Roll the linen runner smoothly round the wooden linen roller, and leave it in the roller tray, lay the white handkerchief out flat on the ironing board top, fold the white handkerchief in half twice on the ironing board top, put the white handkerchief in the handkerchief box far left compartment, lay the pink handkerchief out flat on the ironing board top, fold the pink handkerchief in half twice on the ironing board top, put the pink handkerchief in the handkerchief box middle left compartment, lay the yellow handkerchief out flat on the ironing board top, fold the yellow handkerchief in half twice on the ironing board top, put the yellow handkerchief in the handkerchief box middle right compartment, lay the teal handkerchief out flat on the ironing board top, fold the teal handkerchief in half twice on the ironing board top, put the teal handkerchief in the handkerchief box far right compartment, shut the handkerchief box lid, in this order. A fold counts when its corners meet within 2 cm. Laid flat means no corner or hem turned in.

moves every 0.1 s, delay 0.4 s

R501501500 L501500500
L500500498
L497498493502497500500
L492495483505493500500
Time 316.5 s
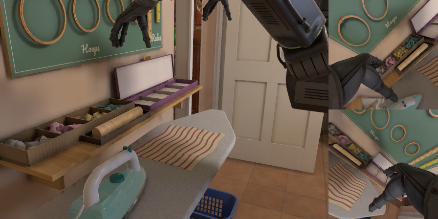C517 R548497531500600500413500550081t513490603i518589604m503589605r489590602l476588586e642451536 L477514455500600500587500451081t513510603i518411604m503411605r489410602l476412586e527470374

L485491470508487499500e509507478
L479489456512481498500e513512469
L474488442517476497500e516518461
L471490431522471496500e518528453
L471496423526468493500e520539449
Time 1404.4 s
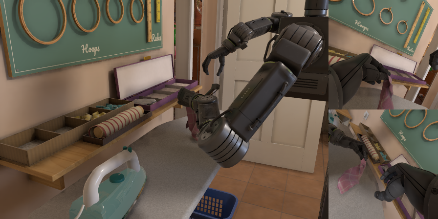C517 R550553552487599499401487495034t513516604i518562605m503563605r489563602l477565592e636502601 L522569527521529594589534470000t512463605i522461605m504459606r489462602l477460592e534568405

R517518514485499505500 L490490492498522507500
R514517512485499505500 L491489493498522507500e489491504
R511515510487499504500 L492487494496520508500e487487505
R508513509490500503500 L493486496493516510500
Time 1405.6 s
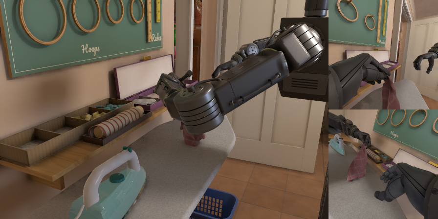C517 R562566564478590463403476499034t513516604i518562605m503563605r489563602l477565592e666517596 L515558521555554563546543422000t511462605i522461605m504458607r489462602l477460592e518545403

R503507501495500499500 L497473498489509516500
R503506500495500500500 L497472499489509516500
R502506500496500500500 L498471500489509516500
R502506500496501500500 L499470501489509515500
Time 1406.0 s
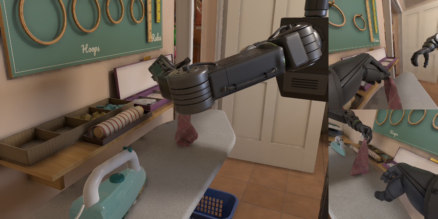C517 R563568564478588459403476500034t513516604i518562605m503563605r489563602l477565592e666518595 L514552520551570551532540414000t511462605i522461605m504458607r489462602l477460592e514535405

R501505500 L500475501491507513500
R501503499498500500500 L500483500
hold
R501501499499500500500
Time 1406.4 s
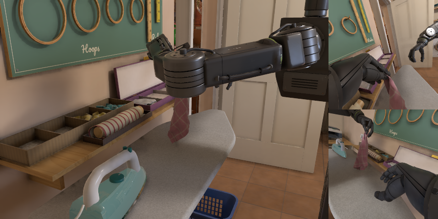C517 R564570564479586454403477501034t513516604i518562605m503563605r489563602l477565592e666518595 L512544519542583537517533407000t511461605i522461605m504458607r489462602l477460592e511527409

hold
hold
hold
hold
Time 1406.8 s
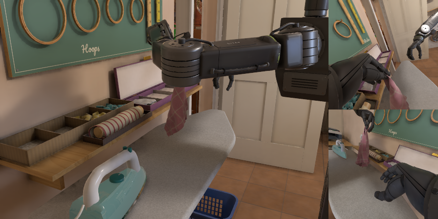C517 R564571564479585452403477502034t513516604i518562605m503563605r489563602l477565592e666518596 L512538519536588530509528405000t511461605i522461605m504458607r489462602l477460592e509521412

hold
hold
hold
hold
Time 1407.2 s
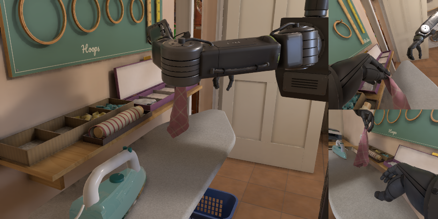C517 R564571564479585452403477502034t513516604i518562605m503563605r489563602l477565592e666518596 L512538519536588530509528405000t511461605i522461605m504458607r489462602l477460592e509521412

hold
hold
hold
hold
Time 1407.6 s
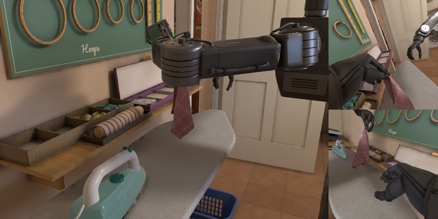C517 R564571564479585452403477502034t513516604i518562605m503563605r489563602l477565592e666518596 L512538519536588530509528405000t511461605i522461605m504458607r489462602l477460592e509521412

hold
hold
hold
hold
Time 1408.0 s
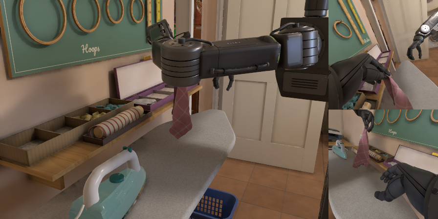C517 R564571564479585452403477502034t513516604i518562605m503563605r489563602l477565592e666518596 L512538519536588530509528405000t511461605i522461605m504458607r489462602l477460592e509521412

hold
hold
hold
hold
